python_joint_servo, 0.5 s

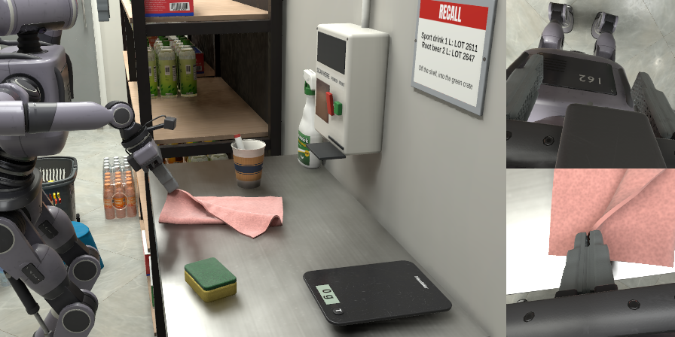R joints 55 101 -58 112 -94 56 15, 415 -506 60, 51 -1 -86, 1 -100 2, 2. L joints 163 -6 -114 57 -14 110 -120, 279 -23 415, 0 0 -100, 0 -100 0, 94. Torso joints 347. Camera 346 -1802 562, 19 92 -34, 98 -21 -1
right.servo_j([0.955, 1.761, -1.004, 1.952, -1.635, 0.972, 0.262])
right.gripper.move(0.002)
left.servo_j([2.847, -0.101, -1.998, 0.995, -0.241, 1.922, -2.091])
left.gripper.move(0.094)
torso.move(0.347)

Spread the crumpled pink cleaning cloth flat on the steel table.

right.servo_j([0.922, 1.749, -1.039, 1.979, -1.697, 0.918, 0.318])
right.gripper.move(0.000)
